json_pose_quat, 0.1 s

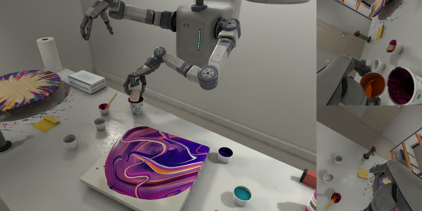R 484 -233 407, 0 0 -100, 97 -23 0, 96, tips 15 -12 123, 21 106 124, 4 106 125, -13 107 122, -28 104 102. L 435 -97 139, 44 17 -88, -71 67 -22, 44, tips 15 -15 124, 24 -75 125, 6 -73 125, -10 -42 57, -22 -41 52. Camera 1089 591 683, -64 -53 -55, -63 78 -2
{"right": {"position": [0.484, -0.233, 0.407], "rotation": [0.000, -0.785, -0.619, 0.001], "gripper": 0.096, "thumb": [0.015, -0.012, 0.123], "index": [0.021, 0.106, 0.124], "middle": [0.004, 0.106, 0.125], "ring": [-0.013, 0.107, 0.122], "little": [-0.028, 0.104, 0.102]}, "left": {"position": [0.435, -0.097, 0.139], "rotation": [0.242, -0.405, 0.882, -0.016], "gripper": 0.044, "thumb": [0.015, -0.015, 0.124], "index": [0.024, -0.075, 0.125], "middle": [0.006, -0.073, 0.125], "ring": [-0.010, -0.042, 0.057], "little": [-0.022, -0.041, 0.052]}}

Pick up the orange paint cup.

{"left": {"position": [0.433, -0.100, 0.137], "rotation": [0.299, -0.394, 0.869, -0.003], "gripper": 0.029, "thumb": [0.015, -0.023, 0.123], "index": [0.024, -0.070, 0.125], "middle": [0.006, -0.070, 0.125], "ring": [-0.010, -0.043, 0.057], "little": [-0.021, -0.041, 0.052]}}
